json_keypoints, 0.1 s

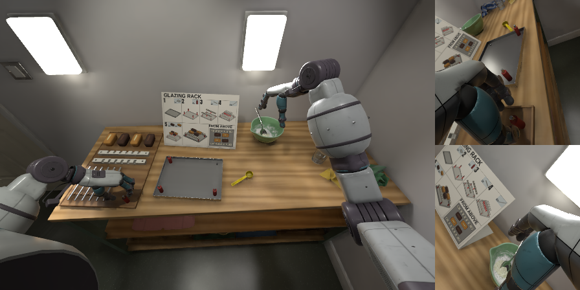R 741 -121 281, 0 0 -100, 82 57 0, 119, tips 21 -14 152, 30 130 154, 6 130 155. L 359 466 81, 0 0 -100, -59 81 0, 38, tips 22 -29 153, 34 -88 155, 9 -87 154. Base. Camera 108 13 727, 67 12 -73, 17 -99 0
{"right": {"points": [740.7, -121.7, 401.3, 683.6, -161.2, 281.2, 797.5, -81.6, 281.3], "thumb": [21.3, -13.5, 151.9], "index": [29.9, 129.6, 153.6], "middle": [5.8, 130.3, 154.5]}, "left": {"points": [359.4, 466.2, 201.0, 342.2, 489.5, 81.0, 376.5, 442.3, 81.0], "thumb": [21.8, -28.7, 153.0], "index": [33.8, -87.8, 154.5], "middle": [9.3, -87.2, 154.5]}, "base": [0.0, 0.0, 0.000]}

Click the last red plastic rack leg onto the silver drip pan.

{"right": {"points": [740.5, -121.6, 401.4, 683.4, -161.1, 281.4, 797.4, -81.6, 281.5], "thumb": [21.3, -13.4, 152.0], "index": [30.0, 129.5, 153.6], "middle": [5.7, 130.2, 154.5]}, "left": {"points": [359.0, 468.1, 187.0, 343.1, 489.9, 66.9, 375.1, 445.9, 67.1], "thumb": [21.8, -29.7, 153.0], "index": [33.8, -85.8, 154.5], "middle": [9.3, -85.2, 154.5]}, "base": [0.1, -0.1, 0.000]}
